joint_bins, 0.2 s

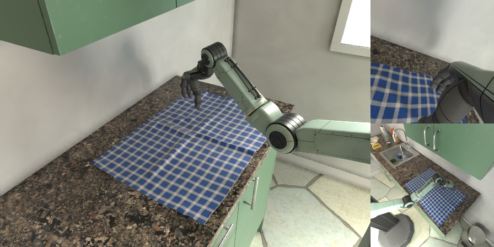R joints -74 61 63 -9 -87 14, 310 774 78, 0 3 -100, 52 85 2, 71, tips 20 10 149, 27 100 150, 5 101 150, -17 101 145. Torso joints 503. Camera -571 223 681, 68 46 -57, 54 -84 -3

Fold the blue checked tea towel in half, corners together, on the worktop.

132 126 133 116 121 145 143 128 128 128 128 127 128 128 126 128 128 128 128 128
